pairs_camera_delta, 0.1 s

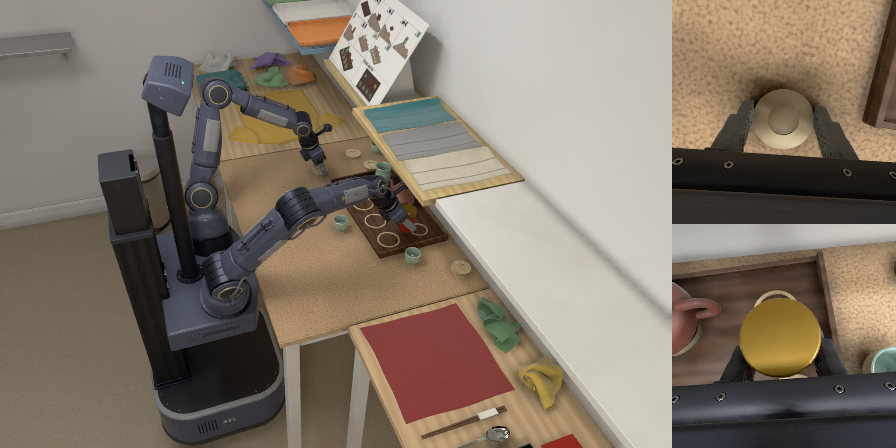R 235 -6 1745, 57 46 68, 34 62 -71, 47. L -58 -210 2039, 27 62 74, 47 59 -66, 59. Base. Camera 1993, 3 -76 -65

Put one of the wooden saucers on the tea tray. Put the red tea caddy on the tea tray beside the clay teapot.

R: position x=+21 y=-3 z=+12 rotation rx=+0.1 ry=+0.3 rz=-0.2 grip=-5 | L: position x=+0 y=+0 z=+0 grip=-5
